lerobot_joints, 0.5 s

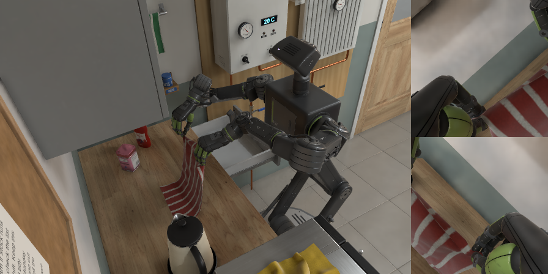R joints 70 39 -36 119 55 -103 42, 488 -160 1175, 16 4 -99, 96 23 16, 0, tips 16 46 121, 20 59 125, 5 56 123, -12 53 122, -28 55 109. L joints 120 30 -103 123 50 -72 93, 494 25 1176, 41 -8 -91, -89 19 -42, 0, tips 13 -43 124, 22 -50 125, 5 -50 126, -13 -47 122, -28 -49 109. Torso joints 464. Base. Camera 798 879 2002, -28 -73 -62, -90 43 -9
{"right_j1.pos": 70.2, "right_j2.pos": 38.7, "right_j3.pos": -36.5, "right_j4.pos": 119.4, "right_j5.pos": 55.2, "right_j6.pos": -102.7, "right_j7.pos": 41.7, "right_grip.pos": 0, "right_thumb_x.pos": 16.5, "right_thumb_y.pos": 46.1, "right_thumb_z.pos": 121.0, "right_index_x.pos": 20.1, "right_index_y.pos": 58.7, "right_index_z.pos": 125.0, "right_middle_x.pos": 4.5, "right_middle_y.pos": 55.6, "right_middle_z.pos": 123.0, "right_ring_x.pos": -12.4, "right_ring_y.pos": 53.2, "right_ring_z.pos": 121.6, "right_little_x.pos": -27.9, "right_little_y.pos": 55.2, "right_little_z.pos": 109.0, "left_j1.pos": 119.7, "left_j2.pos": 30.4, "left_j3.pos": -102.9, "left_j4.pos": 122.7, "left_j5.pos": 49.6, "left_j6.pos": -72.4, "left_j7.pos": 92.7, "left_grip.pos": 0, "left_thumb_x.pos": 12.9, "left_thumb_y.pos": -42.9, "left_thumb_z.pos": 124.2, "left_index_x.pos": 21.5, "left_index_y.pos": -49.6, "left_index_z.pos": 125.4, "left_middle_x.pos": 5.0, "left_middle_y.pos": -50.2, "left_middle_z.pos": 125.7, "left_ring_x.pos": -12.7, "left_ring_y.pos": -47.1, "left_ring_z.pos": 122.0, "left_little_x.pos": -27.7, "left_little_y.pos": -48.8, "left_little_z.pos": 109.1, "t1.pos": 463.9, "forward.pos": 0.0, "left.pos": 0.0, "turn_left.pos": 0.0}

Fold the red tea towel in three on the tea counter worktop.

{"right_j1.pos": 72.4, "right_j2.pos": 42.4, "right_j3.pos": -42.0, "right_j4.pos": 120.7, "right_j5.pos": 59.5, "right_j6.pos": -100.1, "right_j7.pos": 45.0, "right_grip.pos": 0, "right_thumb_x.pos": 17.8, "right_thumb_y.pos": 60.8, "right_thumb_z.pos": 113.9, "right_index_x.pos": 19.7, "right_index_y.pos": 45.3, "right_index_z.pos": 119.8, "right_middle_x.pos": 3.9, "right_middle_y.pos": 53.4, "right_middle_z.pos": 122.0, "right_ring_x.pos": -12.4, "right_ring_y.pos": 53.2, "right_ring_z.pos": 121.6, "right_little_x.pos": -27.9, "right_little_y.pos": 55.1, "right_little_z.pos": 109.0, "left_j1.pos": 119.2, "left_j2.pos": 30.3, "left_j3.pos": -102.9, "left_j4.pos": 123.8, "left_j5.pos": 52.5, "left_j6.pos": -72.5, "left_j7.pos": 92.5, "left_grip.pos": 0, "left_thumb_x.pos": 19.1, "left_thumb_y.pos": -73.7, "left_thumb_z.pos": 108.6, "left_index_x.pos": 19.1, "left_index_y.pos": -31.5, "left_index_z.pos": 117.1, "left_middle_x.pos": 4.8, "left_middle_y.pos": -40.7, "left_middle_z.pos": 121.0, "left_ring_x.pos": -12.7, "left_ring_y.pos": -47.4, "left_ring_z.pos": 121.8, "left_little_x.pos": -27.5, "left_little_y.pos": -49.5, "left_little_z.pos": 109.1, "t1.pos": 464.0, "forward.pos": 0.0, "left.pos": 0.0, "turn_left.pos": 0.0}
